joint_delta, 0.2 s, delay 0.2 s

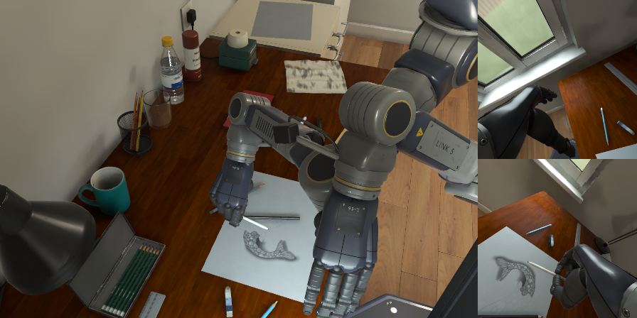R joints -16 68 109 96 -38 -101 -133, 413 -318 92, 0 1 -100, 71 70 0, 0, tips 17 37 107, 19 52 108, 7 44 64, -10 42 57, -21 41 52. L joints -82 64 49 91 -84 -106 56, 422 -39 303, 2 -16 -99, -60 -79 11, 96, tips 15 12 123, 21 -106 124, 4 -106 125, -13 -107 122, -28 -104 102. Torso joints 605. Camera 665 220 845, -31 -65 -70, -90 43 0

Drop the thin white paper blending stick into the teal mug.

R567552435443511555500500t500503498i500496497m500500500r500500500l500500500 L500502499500498499498500 T498
